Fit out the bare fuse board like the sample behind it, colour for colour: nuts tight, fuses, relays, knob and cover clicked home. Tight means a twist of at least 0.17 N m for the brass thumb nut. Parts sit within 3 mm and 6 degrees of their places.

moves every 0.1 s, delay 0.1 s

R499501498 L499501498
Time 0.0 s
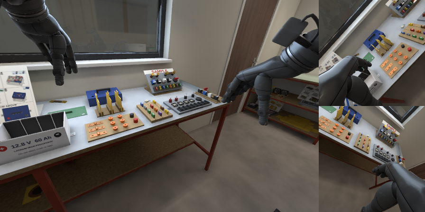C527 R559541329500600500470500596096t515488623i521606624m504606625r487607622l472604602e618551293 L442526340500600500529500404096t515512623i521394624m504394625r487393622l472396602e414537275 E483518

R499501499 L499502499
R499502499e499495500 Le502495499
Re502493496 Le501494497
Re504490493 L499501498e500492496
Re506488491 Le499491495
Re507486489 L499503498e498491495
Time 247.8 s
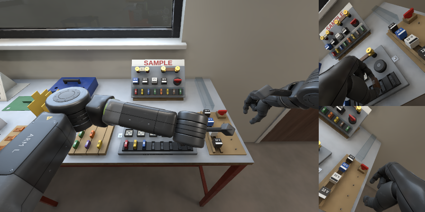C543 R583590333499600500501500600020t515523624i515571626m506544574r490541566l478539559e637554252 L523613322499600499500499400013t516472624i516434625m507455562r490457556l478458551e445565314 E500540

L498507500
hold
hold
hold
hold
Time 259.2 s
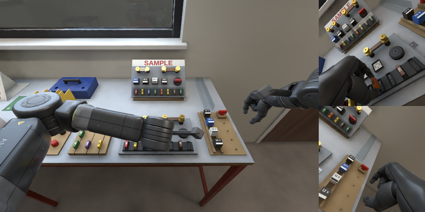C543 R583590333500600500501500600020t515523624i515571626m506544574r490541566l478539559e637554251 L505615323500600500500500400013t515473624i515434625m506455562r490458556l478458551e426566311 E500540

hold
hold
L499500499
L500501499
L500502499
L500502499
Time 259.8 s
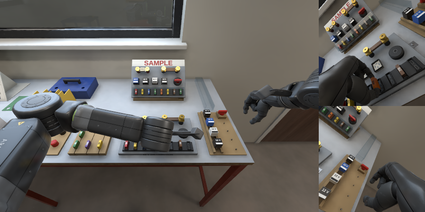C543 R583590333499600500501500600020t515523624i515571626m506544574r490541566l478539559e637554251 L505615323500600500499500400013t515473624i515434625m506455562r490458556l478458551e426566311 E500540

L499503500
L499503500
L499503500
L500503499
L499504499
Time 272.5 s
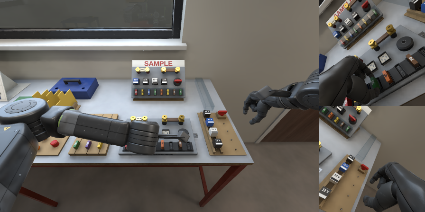C543 R584591333499600500501500600020t515523624i515571626m506544574r490541566l478539559e637554252 L496618323499600501499501400013t515472624i515434625m507455563r490458556l478459551e417568308 E500540

Lt502475492i504524492r500499500e501497501
L499503499t504466486i506533486
L499506499t504464485i506534485
L499507499i506534484
L499508499500500500500l500499500
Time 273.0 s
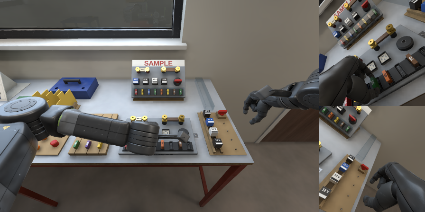C543 R584591333499600500501500600020t515523624i515571626m506544574r490541566l478539559e637554252 L496619323499600501499501400012t515472624i515434625m507455563r490457556l478459551e417568309 E500540

L499510500
L499512500
L499512500
L499512500
L498514500
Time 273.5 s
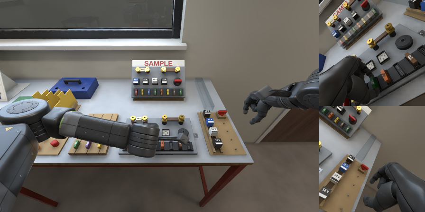C543 R584591333500600500501500600020t515523624i515571626m506544574r490541566l478539559e637554252 L496620323499600502499502400012t515472624i515435625m507455563r490457556l478458551e418569309 E500540

L499500501500500500500
L499499500499500500500
hold
L499501500
hold
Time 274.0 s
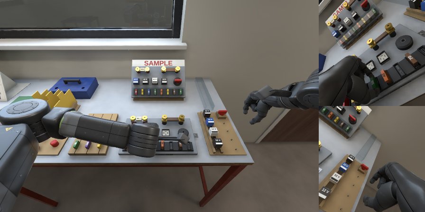C543 R584591333499600500501500600020t515523624i515571626m506544574r490541566l478539559e637554251 L496620323499600501499501400013t515472625i515435625m507455563r490457556l478458551e417569308 E500540

hold
L499500499t503471489i505526490
L498498499t501490498i502509498
L498489499t500501500i499500500
L496479499500501500500t498501500i495499500
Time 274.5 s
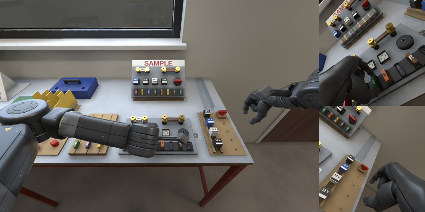C543 R584591333500600500501500600020t515523624i515571626m506544574r490541566l478539559e637554251 L496620323499600501500501400014t517473625i519434625m507455563r490457556l478458551e417569308 E500540

L482473499t499502499i498499499
L464476499t499502500i499498500m500500501
L450486498499500500500t500506500i500495500m500501505r500500503l500500503e449487475
L443495498t500504500i500496500m500502507r500502506l501502505e443491466
L441500499t500502500i500498500m500502508r500501504l501503506e441495458
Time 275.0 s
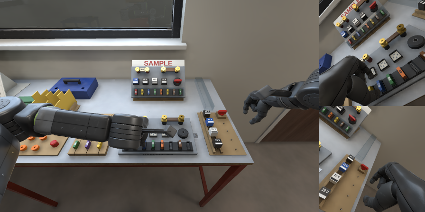C543 R583591333499600500501500600020t515523624i515571626m506544574r490541566l478539559e637554252 L482611323499600501499501400020t515477625i515430625m507456566r490457558l478458552e399563300 E500540

L440502500m500500506r500502505l500501503e443497451
L441502500m500499504r500502504l500500502e447495446
L442501500t500499500l500500502
L443499501r500500502
L447499501
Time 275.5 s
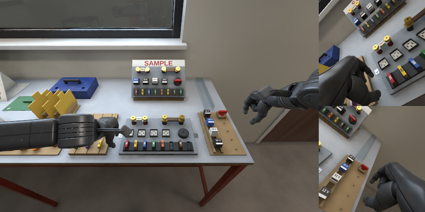C543 R584591333499600500501500600020t515523624i515571626m506544574r490541566l478539559e637554251 L454612323499600501499501400021t515478625i515429625m507456573r490460565l478460558e376561274 E500540

L462505501m500500501l501500501
L479513501
L493515501
L498512501l500501501
L500507501
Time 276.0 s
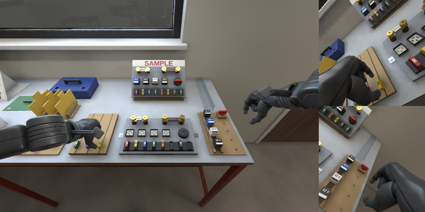C543 R584590333500600500501500600020t515523624i515571626m506544574r490541566l478539559e638554252 L441616323499600501499501400020t515478625i515429625m507456574r490460566l479460559e370561263 E500540

L500502500500500499500
L500500500
hold
hold
hold
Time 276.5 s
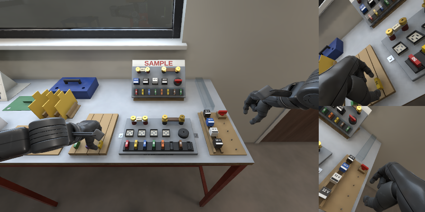C543 R584590333500600500501500600020t515523624i515571626m506544574r490541566l478539559e637554251 L441617323500600500499500400020t515478625i515429625m507456574r490460566l479461560e370562262 E500540

hold
L501500500
hold
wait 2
L501503500
L502506500
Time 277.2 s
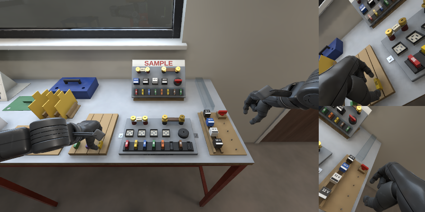C543 R584590333500600500501500600020t515523624i515571626m506544574r490541566l478539559e637554252 L442617324500600500499500400020t515478625i515429625m507456574r490460566l479461560e370562263 E500540

L501509500
L500508500
L500505500
hold
hold
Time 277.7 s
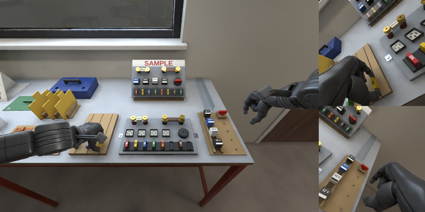C543 R584590333500600500501500600020t515523624i515571626m506544574r490541566l478539559e637554251 L442621324500600500499500400020t515478625i515429625m507456574r490460566l479461560e371563264 E500540

Lt500497500i500502500
Lt500495500i500507500
Lt500495500i500509500
Lt500495500i500504500
Lt500495499i500503499
Lt501487497i502509497m500500497r500500498l500499498
Lt502481494i503517494r500500497l501500497
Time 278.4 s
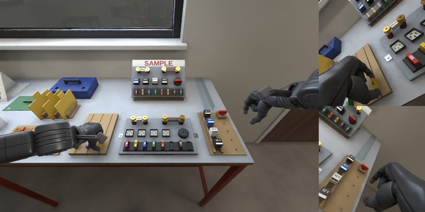C543 R584590333500600500501500600020t515523624i515571626m506544574r490541566l478539559e637554252 L442621324500600500499500400014t515474625i515433625m507456574r490460566l479461560e371563264 E500540

Lt502480494i503519494m500500497l501500497
Lt501480494i502520494m500500497r500500497l501499497
Lm500500497r500500497l501500497
L500498500m500500497l500500498
L500492500t502480494m500500497r500500497l500500498
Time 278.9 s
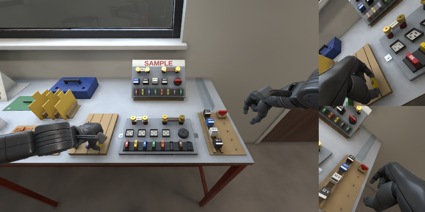C543 R584590333500600500501500600020t515523624i515571626m506544574r490541566l478539559e637554251 L442621324500600500499500400012t515472624i515434625m507456569r491460561l479461555e371563264 E500540

L501484500
L505471499m500500497r499499497l500499498
L512463499e506486513
L531470499m500500497l500499498e516489534
L549485500e529495554
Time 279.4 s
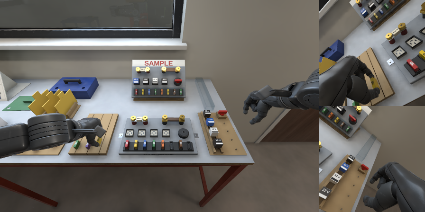C543 R584591333500600500501500600020t515523624i515571626m506544574r490541566l478539559e638554252 L445610324500600501499501400013t515472624i515434625m507456565r490459557l479460552e373559269 E500540

L561496501m500499498r500499499l500499499e544502566
L563499502e551502564
L562500500e556503558
L560502497r500498499e559504551
L560501496e562504544
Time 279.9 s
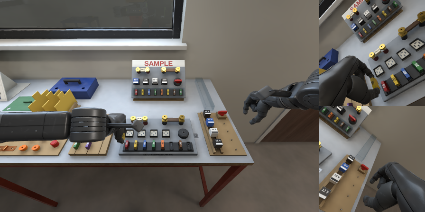C543 R584591333500600500501500600020t515523624i515571626m506544574r490541566l478539559e637554251 L473608323500600500499500400013t515472624i515434625m507455563r490458556l478459551e396560297 E500540

L561501496e566503538
L561499497e567501531
L559498498e566501524
L556499501e560502518
L549503503e552503512
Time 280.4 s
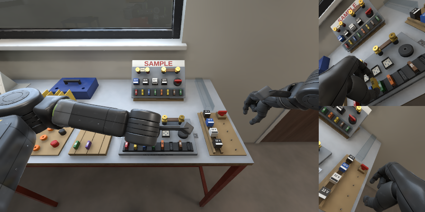C543 R584591333500600500501500600020t515523624i515571626m506544574r490541566l478539559e637554251 L503608322499600500499500400013t515472624i515434625m507455563r490457556l478458551e427561312 E500540

L533511502
L516516500
L503517499
L499513499
hold
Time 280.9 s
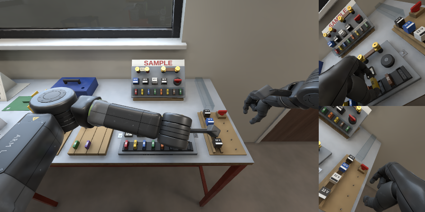C543 R583590333500600500501500600020t515523624i515571626m506544574r490541566l478539559e637554252 L514614323500600500499500400013t515472624i515434625m507455563r490457556l478458551e436565313 E500540

hold
L499499499
hold
hold
hold
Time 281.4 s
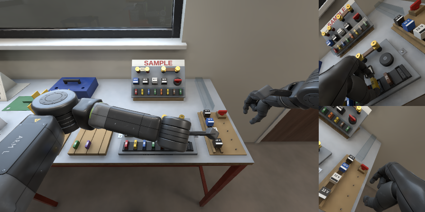C543 R583590333499600500501500600020t515523624i515571626m506544574r490541566l478539559e637554251 L514615323500600500499500400013t515472624i515434625m507455563r490457556l478458551e436565313 E500540

hold
L498499499
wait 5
L500499498
L500500498
L500502498
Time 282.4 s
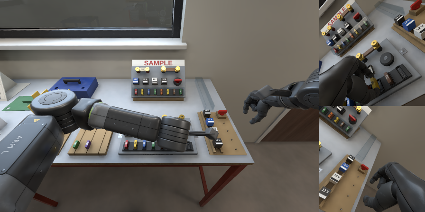C543 R583590333499600500501500600020t515523624i515571626m506544574r490541566l478539559e637554251 L514615323500600500499500400013t515472624i515434625m507455563r490457556l478458551e436565313 E500540

L499503499
L499503500
L499503500
L499504500
L499504500
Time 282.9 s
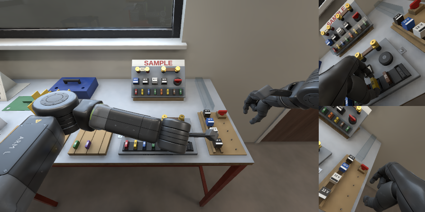C543 R583590333499600500501500600020t515523624i515571626m506544574r490541566l478539559e637554251 L514617323500600500499500400013t515472624i515434625m507455563r490457556l478458551e436566313 E500540

L498503499
L498502499
hold
hold
hold
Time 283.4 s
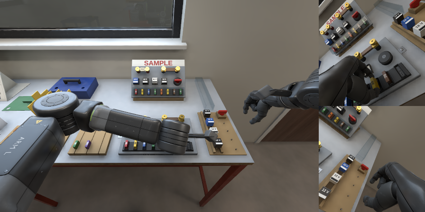C543 R583590333499600500501500600020t515523624i515571626m506544574r490541566l478539559e637554251 L514617323500600500499500400013t515472624i515434625m507455563r490457556l478458551e436567313 E500540

L498498500
hold
L497498499
L498499498
hold
L499500497t501481494
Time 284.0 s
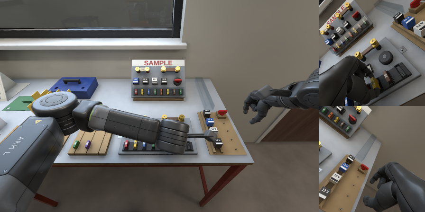C543 R583590333499600500501500600020t515523624i515571626m506544574r490541566l478539559e637554251 L514617322500600500499500400013t515472624i515434625m507455563r490457556l478458551e435567313 E500540

L498500497
L498501497
L498503498
L499504498
L499504498
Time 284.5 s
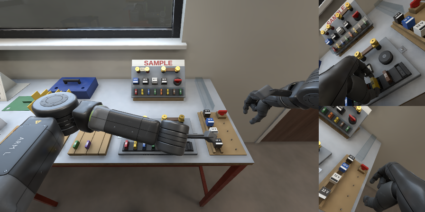C543 R583590333499600500501500600020t515523624i515571626m506544574r490541566l478539559e637554251 L514618322500600501499501400013t515472624i515434625m507455563r490457556l478458551e435567313 E500540

L499499499500500500500
hold
hold
hold
L498499498
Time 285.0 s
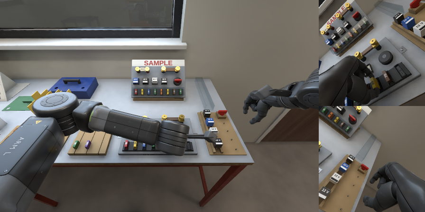C543 R583590333499600500501500600020t515523624i515571626m506544574r490541566l478539559e637554251 L514617322500600501499501400013t515472624i515434625m507455563r490457556l478458551e435567313 E500540

hold
L498500498499500500500t501476492i505525491
L499502498t502467487i506534485
L499505498t503466486i506535484
L499507498t502465485i504536483
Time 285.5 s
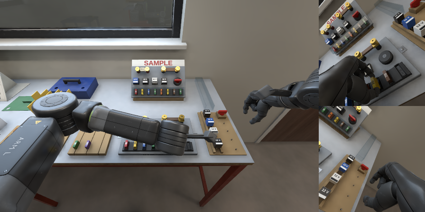C543 R583590333499600500501500600020t515523624i515571626m506544574r490541566l478539559e637554251 L514618322500600501499501400012t516471624i517434626m507455563r490457556l478458551e435567313 E500540

L499509498
L498510498499500501500
L498511498
L498511498
L498511498
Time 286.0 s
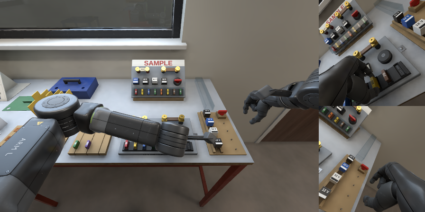C543 R583590333499600500501500600020t515523624i515571626m506544574r490541566l478539559e637554252 L514619323500600501499501400012t515471624i516434625m507455563r490457556l478458551e436568313 E500540

L498513499
L499499500500500500500t504465485i506535484
L498498500499500500500
hold
hold
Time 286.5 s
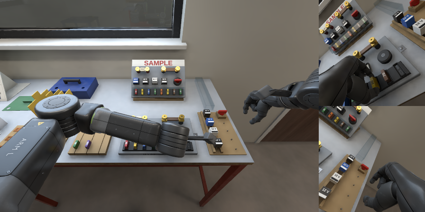C543 R583590333499600500501500600020t515523624i515571626m506544574r490541566l478539559e637554251 L514619322500600501499501400012t515471624i515434625m507455563r490457556l478458551e435569313 E500540

hold
hold
L497499499t503470488i505530487
L497497499t501487496i502513496
L496488499t499500500i499500500
